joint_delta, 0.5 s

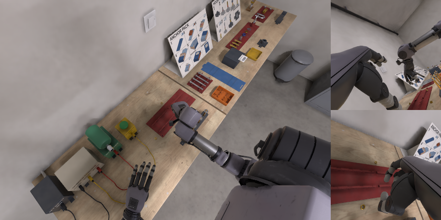R joints -18 9 116 -16 -70 42, 369 -365 909, 0 0 -100, 81 -58 0, 13, tips 16 27 108, 23 66 110, 5 44 74, -11 40 66, -27 37 59. L joints -28 -10 116 94 -75 -95, 275 -42 994, 31 -85 -43, -15 40 -90, 96, tips 15 12 123, 26 -105 124, 5 -106 125, -16 -106 122, -40 -102 103. Torso joints 576. Base. Head -52 63. Camera 199 -50 1669, 28 -36 -89, -78 -62 0

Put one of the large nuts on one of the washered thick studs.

R692495257442492632500t500500500i500500500m500500499r500500499l500500500 L500501499501500500500t500500500 B500500500
